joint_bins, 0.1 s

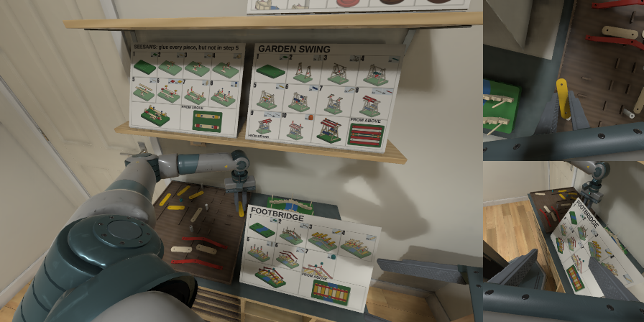R joints 53 44 -41 142 -88 78 -4, 392 -60 344, -1 71 -71, 100 1 0, 113. L joints 45 63 -57 104 -104 86 -93, 510 417 85, -7 -8 -99, -78 63 0, 21. Torso joints 827. Base. Head 42 36. Camera 120 60 748, 60 54 -59, 67 -74 0

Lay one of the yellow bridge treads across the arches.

128 128 128 128 128 128 128 224 132 124 126 124 126 131 115 30 128 128 128 128 128 128
